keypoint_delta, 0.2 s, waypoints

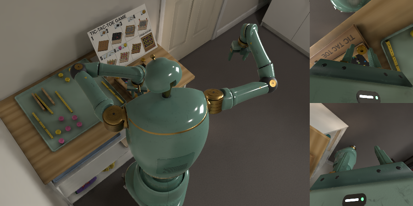R 538 1183 1056, 0 100 0, 100 0 6, 75. L -29 1328 872, 0 100 0, -100 0 5, 40. Base. Camera 1386, 5 85 53, 100 -5 0

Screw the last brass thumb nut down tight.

R500500500 L501499501501501482499501516 B500500500
